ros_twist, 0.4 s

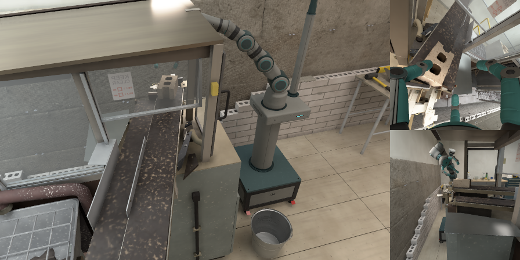R 45 -742 1322, 71 -42 -56, -32 -91 27, 117, tips 0 -69 179, 58 33 178, -60 35 179. Camera 1451 -902 1965, -76 18 -62, 24 97 -2

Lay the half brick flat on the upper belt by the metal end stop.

twist: {linear: {x: -0.070, y: 0.013, z: 0.024}, angular: {x: -0.03, y: -0.01, z: -0.12}}
gripper: {position: 0.116}
thumb: {thumb_x: 0.000, thumb_y: 0.000, thumb_z: 0.000}
index: {index_x: 0.000, index_y: 0.000, index_z: 0.000}
middle: {middle_x: 0.000, middle_y: 0.000, middle_z: 0.000}
